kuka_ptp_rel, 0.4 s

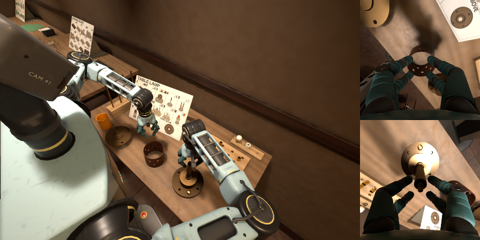R joints 72 21 -90 100 -108 86 113, 404 -14 185, 0 0 -100, -84 55 0, 28, tips 18 -22 131, 19 23 131, -19 21 131, -19 -21 131. L joints 84 72 -107 133 -107 75 46, 336 241 190, 0 0 -100, 96 -30 0, 27, tips 19 22 131, 19 -21 131, -19 -21 131, -19 21 131. Torso joints 789. Base. Camera 132 -285 857, 42 55 -72, 81 -59 2

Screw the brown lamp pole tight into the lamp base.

R: PTP_REL {A1 3.96, A2 0.84, A3 -4.84, A4 3.94, A5 2.37, A6 -3.41, A7 -45.84}
R: GRIP(27.4)
R: SET_index({index_x 0.0, index_y -1.1, index_z 0.2})
R: SET_middle({middle_x 0.0, middle_y 1.1, middle_z 0.1})
L: GRIP(26.9)
